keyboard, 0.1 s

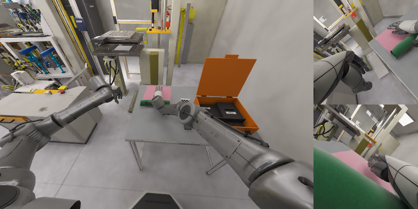R 7 644 736, 5 89 46, 8 -46 89, 40, tips 30 104 102, 29 155 105, 5 165 110, -19 156 105. L -278 515 575, 0 100 2, -9 2 -100, 33, tips 15 -26 134, 25 -75 136, 6 -75 135, -11 -75 131. Base. Camera 1448, 0 70 71, 100 0 0

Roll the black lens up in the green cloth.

R> a1 r15 s7 k2 x1 L> s1 x1
